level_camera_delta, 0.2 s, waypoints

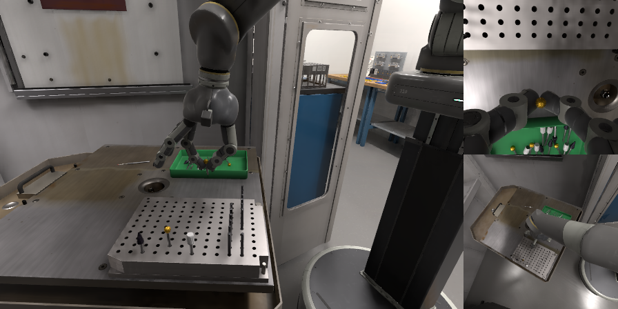R -59 245 504, -13 99 7, -99 -14 6, 0, tips 0 -14 175, 30 101 174, 0 9 178, -30 98 175. Base. Camera 359, 0 41 91, 100 0 0

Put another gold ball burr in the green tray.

R500514550519503504500t500508497i500495502m500486494r500498501 B500500500
